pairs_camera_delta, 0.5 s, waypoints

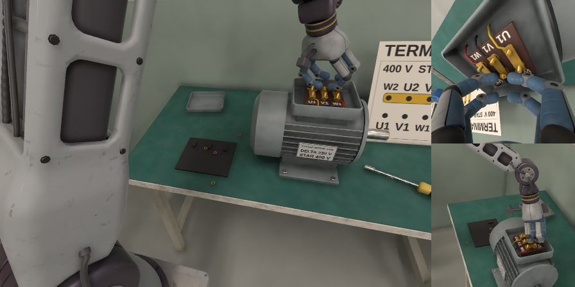R 289 -151 576, 44 61 66, -64 -31 71, 13, tips 18 -15 131, 18 14 131, -18 14 131, -18 -15 131. Base. Camera 535, -7 -73 -68

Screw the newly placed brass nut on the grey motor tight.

position x=-1 y=+0 z=+1 rotation rx=-0.1 ry=-0.7 rz=-0.6 grip=-10 thumb thumb_x=+0 thumb_y=+5 thumb_z=+0 index index_x=+0 index_y=-6 index_z=+0 middle middle_x=+0 middle_y=-6 middle_z=+0 ring ring_x=+0 ring_y=+6 ring_z=+0 | base forward=+0 left=+0 turn_left=+0.0
